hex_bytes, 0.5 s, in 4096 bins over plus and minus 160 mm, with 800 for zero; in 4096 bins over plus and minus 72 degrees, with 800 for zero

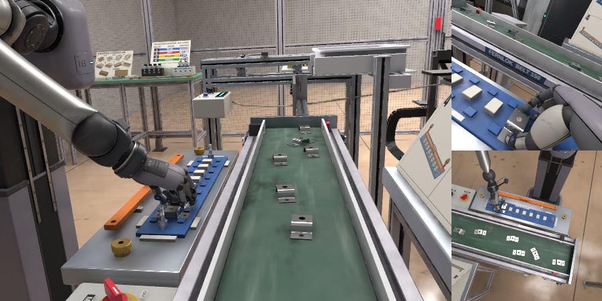R -106 275 677, 7 88 46, 99 0 -15, 27, tips 13 12 104, 12 66 105, 5 37 61, -8 34 55. Base. Camera 1138, -1 26 96, 100 5 0

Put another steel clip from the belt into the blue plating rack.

8EC8366847C4801870AB3800800800800800800800800800800800800800800800
